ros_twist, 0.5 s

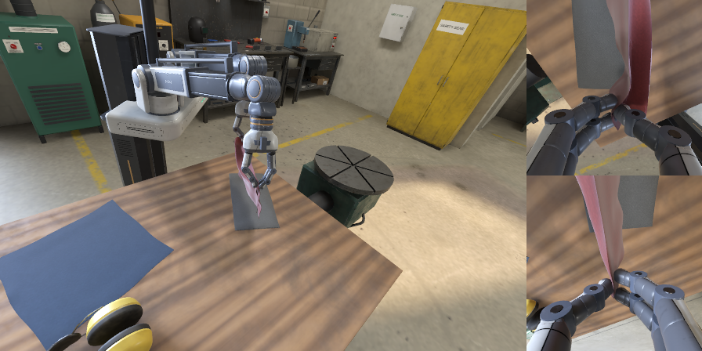R 509 -625 192, 9 -32 -94, 97 23 2, 0, tips 0 -8 147, 12 7 148, -12 7 148. L 445 -379 188, 1 0 -100, -97 -23 -1, 0, tips 0 8 145, 12 -5 146, -12 -4 147. Camera 500 -1153 609, 3 80 -60, 99 7 14

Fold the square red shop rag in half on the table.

right_twist: {linear: {x: 0.031, y: 0.009, z: 0.015}, angular: {x: 0.00, y: 0.00, z: 0.00}}
right_gripper: {position: 0.000}
right_thumb: {thumb_x: 0.000, thumb_y: 0.000, thumb_z: 0.000}
right_index: {index_x: 0.000, index_y: 0.000, index_z: 0.000}
right_middle: {middle_x: 0.000, middle_y: 0.000, middle_z: 0.000}
left_twist: {linear: {x: 0.032, y: 0.011, z: 0.013}, angular: {x: 0.00, y: 0.00, z: 0.00}}
left_gripper: {position: 0.000}
left_thumb: {thumb_x: 0.000, thumb_y: 0.000, thumb_z: 0.000}
left_index: {index_x: 0.000, index_y: 0.000, index_z: 0.000}
left_middle: {middle_x: 0.000, middle_y: 0.000, middle_z: 0.000}
